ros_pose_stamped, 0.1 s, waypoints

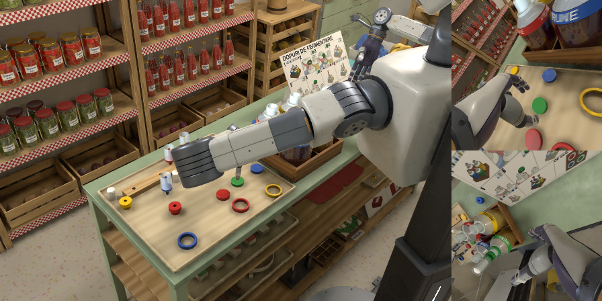R 576 -223 269, -57 75 -34, 37 -13 -92, 96, tips 15 -12 123, 21 106 124, 4 106 125, -13 107 122, -28 104 102. L 428 318 73, 0 0 -100, -94 34 0, 63, tips 15 -7 125, 24 -86 125, 7 -86 125, -10 -40 66, -21 -39 60. Base. Camera -549 753 963, 74 -30 -61, -37 -93 0
right_pose: {position: {x: 0.5758, y: -0.2231, z: 0.2694}, orientation: {x: -0.741, y: -0.343, z: 0.127, w: 0.562}}
right_gripper: {position: 0.0960}
right_thumb: {thumb_x: 0.0150, thumb_y: -0.0120, thumb_z: 0.1231}
right_index: {index_x: 0.0211, index_y: 0.1057, index_z: 0.1242}
right_middle: {middle_x: 0.0040, middle_y: 0.1062, middle_z: 0.1253}
right_ring: {ring_x: -0.0125, ring_y: 0.1067, ring_z: 0.1216}
right_little: {little_x: -0.0281, little_y: 0.1044, little_z: 0.1022}
left_pose: {position: {x: 0.4282, y: 0.3178, z: 0.0733}, orientation: {x: -0.574, y: 0.819, z: 0.000, w: 0.001}}
left_gripper: {position: 0.0632}
left_thumb: {thumb_x: 0.0149, thumb_y: -0.0075, thumb_z: 0.1247}
left_index: {index_x: 0.0240, index_y: -0.0855, index_z: 0.1252}
left_middle: {middle_x: 0.0067, middle_y: -0.0858, middle_z: 0.1253}
left_ring: {ring_x: -0.0101, ring_y: -0.0402, ring_z: 0.0658}
left_little: {little_x: -0.0212, little_y: -0.0386, little_z: 0.0599}
base: {forward: 0.0000, left: 0.0000, turn_left: 0.000}

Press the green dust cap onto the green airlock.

right_pose: {position: {x: 0.5768, y: -0.2224, z: 0.2689}, orientation: {x: -0.742, y: -0.343, z: 0.128, w: 0.562}}
left_pose: {position: {x: 0.4286, y: 0.3184, z: 0.0484}, orientation: {x: -0.574, y: 0.819, z: -0.008, w: 0.004}}
left_gripper: {position: 0.0633}
left_thumb: {thumb_x: 0.0150, thumb_y: -0.0066, thumb_z: 0.1246}
left_index: {index_x: 0.0239, index_y: -0.0857, index_z: 0.1252}
left_middle: {middle_x: 0.0067, middle_y: -0.0859, middle_z: 0.1253}
left_little: {little_x: -0.0209, little_y: -0.0391, little_z: 0.0596}
base: {forward: 0.0000, left: 0.0001, turn_left: 0.000}
